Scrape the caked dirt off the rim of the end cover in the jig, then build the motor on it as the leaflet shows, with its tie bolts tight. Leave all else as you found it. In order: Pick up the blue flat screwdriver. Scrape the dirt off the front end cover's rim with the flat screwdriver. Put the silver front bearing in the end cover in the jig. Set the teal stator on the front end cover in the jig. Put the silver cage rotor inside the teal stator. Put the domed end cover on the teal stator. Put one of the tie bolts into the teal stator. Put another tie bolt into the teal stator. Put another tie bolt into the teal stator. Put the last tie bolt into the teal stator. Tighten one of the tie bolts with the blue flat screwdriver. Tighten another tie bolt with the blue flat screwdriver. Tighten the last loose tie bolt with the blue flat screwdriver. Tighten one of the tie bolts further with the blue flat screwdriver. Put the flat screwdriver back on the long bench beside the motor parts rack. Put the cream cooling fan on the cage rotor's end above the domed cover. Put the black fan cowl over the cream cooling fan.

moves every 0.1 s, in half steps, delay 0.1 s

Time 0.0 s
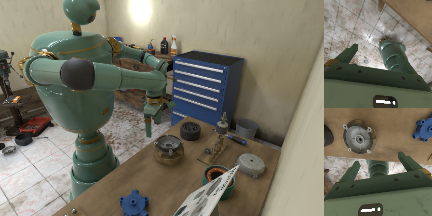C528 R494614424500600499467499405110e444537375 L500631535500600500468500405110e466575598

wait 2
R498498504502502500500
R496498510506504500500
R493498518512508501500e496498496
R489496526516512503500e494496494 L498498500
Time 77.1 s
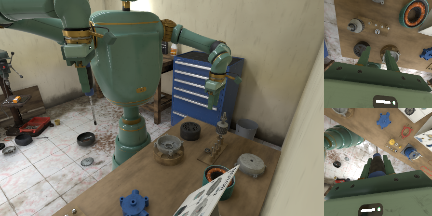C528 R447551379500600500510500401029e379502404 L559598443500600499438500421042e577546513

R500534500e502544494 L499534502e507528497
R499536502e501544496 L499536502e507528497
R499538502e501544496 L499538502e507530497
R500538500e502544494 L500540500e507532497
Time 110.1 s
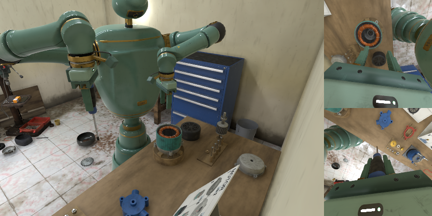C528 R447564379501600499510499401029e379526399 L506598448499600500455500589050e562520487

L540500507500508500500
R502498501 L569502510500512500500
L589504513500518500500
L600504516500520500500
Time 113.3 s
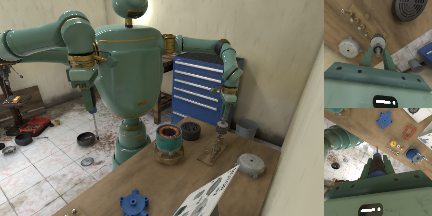C528 R447564379501600499510499401029e379526399 L582618459500600501505499600030e586546529

L500498500
L500498500500500500470
hold
hold
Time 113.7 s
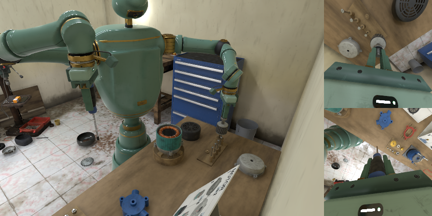C528 R447564379501600499510499401029e379526399 L582618459500600501505499600011e586546529

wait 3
L499494502
L499486502
L500474500
L500460500e500474500
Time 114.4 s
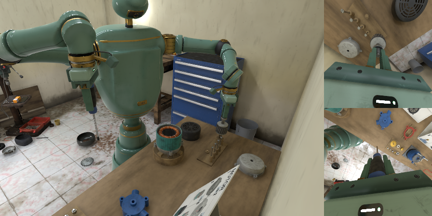C528 R448564379500600499510499401029e379526399 L582616459499600501505499600012e586545530

L497446500
L497430500
L500420500
L498416499
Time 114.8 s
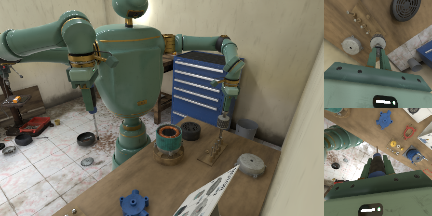C528 R448564379501600499510499401029e379526399 L582604459499600501505499600012e586538530

L488408496
L474402491
L450410484497504500500
L426424479497508500500
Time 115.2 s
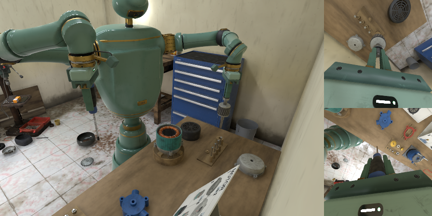C528 R448564379500600499510499401029e379526399 L576585457499600501506499600012e585529529

L408444473498514499500
L398460470498518499500
L392474469497518500500
L392482469499518502500e474474437
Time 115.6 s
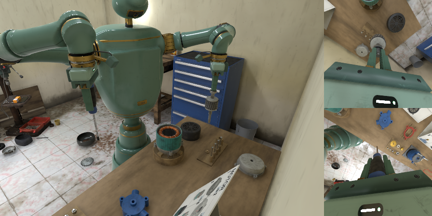C528 R447564379500600499510499401029e379526399 L555577451500600500517500598012e581522519

L391486470500518500500e467474429
L395488471500518500500e464480430
L401492473500520500500e462482433
L409494476500520500500e460486436
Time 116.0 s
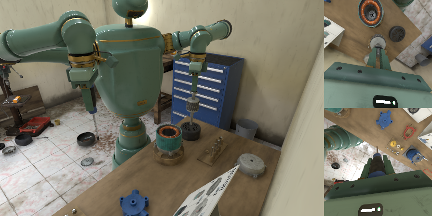C528 R447564379501600499510499401029e379526399 L532577444500600500532500595012e574518503

L421492480500514500500e463490446
L431492482500508500500e464490454
L443494483e467490461
L452496488e474492471
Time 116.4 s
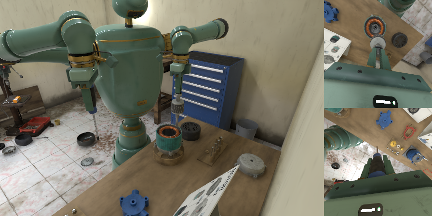C528 R447564379501600499510499401029e379526399 L517577440500600501538500592012e566517493

L464496491e479496478
L476496495e485498484
L490494497e492494494
Le496492499
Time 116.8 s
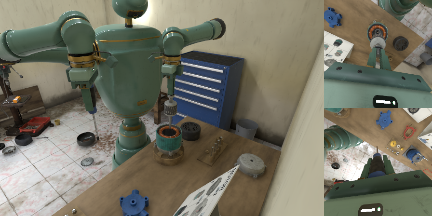C528 R447564379501600499510499401029e379526399 L511578438500600501538500592012e562517489

hold
hold
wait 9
L498496503
L498500503
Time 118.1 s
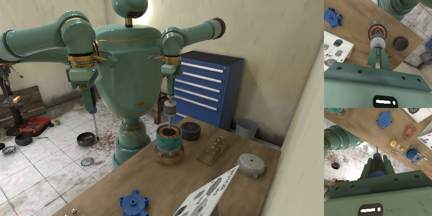C528 R447564379501600499510499401029e379526399 L511578438500600500538500592012e562517489

L499508502500502500500
L499516502
L500524503
L500530503
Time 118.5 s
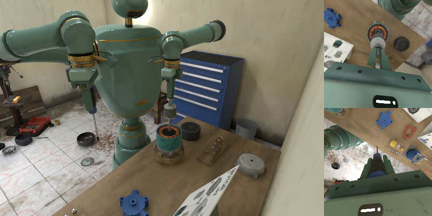C528 R447564379501600499510499401029e379526399 L511583438500600500539500592012e563520488

L499538502
L499542502
L499540502
L499534504
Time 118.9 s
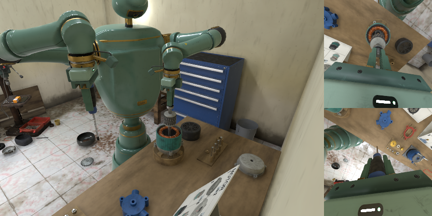C528 R447564379501600499510499401029e379526399 L511594438500600500539500592012e564527486

L499526504
L499518502
L499510502
L499504502
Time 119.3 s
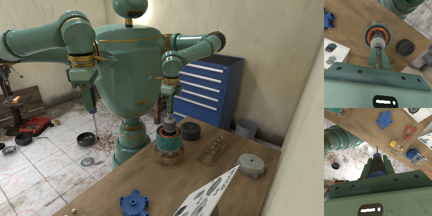C528 R447564379501600499510499401029e379526399 L511600438500600500539500592012e564531485

hold
hold
hold
L499494502
L499498502
